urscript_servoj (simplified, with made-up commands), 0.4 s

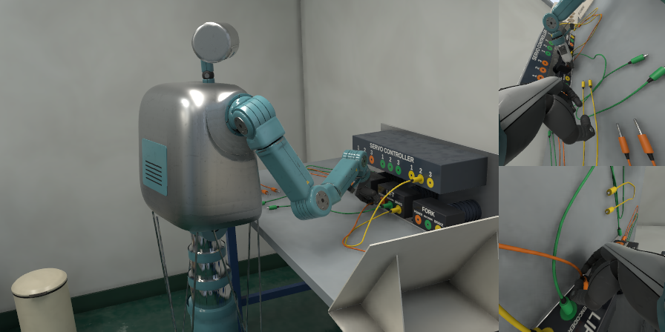R joints 27 16 -18 94 22 -71 -74, 566 -223 25, 53 -42 -74, 25 91 -34, 7, tips 18 31 106, 18 62 107, 6 44 70. L joints 36 46 -39 121 58 -68 -26, 444 158 110, 24 7 -97, -30 95 0, 12, tips 17 -28 106, 17 -66 108, 7 -44 74. Torso joints 319. Base. Camera -705 -1365 653, 53 81 -26, 82 -56 -7
right: servoj([0.4697, 0.2810, -0.3146, 1.6382, 0.3881, -1.2323, -1.2944])
right: rq_move(237)
right: set_thumb([0.018, 0.031, 0.106])
right: set_index([0.018, 0.062, 0.107])
right: set_middle([0.006, 0.044, 0.070])
left: servoj([0.6361, 0.8001, -0.6879, 2.1047, 1.0178, -1.1825, -0.4598])
left: rq_move(224)
left: set_thumb([0.017, -0.028, 0.106])
left: set_index([0.017, -0.066, 0.108])
left: set_middle([0.007, -0.044, 0.074])
set_torso([0.319])
set_base([0.000, 0.000, 0.0000])

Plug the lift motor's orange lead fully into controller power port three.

right: servoj([0.4268, 0.2837, -0.3240, 1.7580, 0.3606, -1.3003, -1.2435])
right: rq_move(221)
right: set_thumb([0.018, 0.027, 0.106])
right: set_index([0.017, 0.066, 0.108])
right: set_middle([0.006, 0.044, 0.073])
left: servoj([0.6357, 0.8005, -0.6877, 2.1057, 1.0176, -1.1826, -0.4593])
left: rq_move(223)
left: set_middle([0.007, -0.044, 0.073])
set_base([0.000, 0.000, -0.0001])
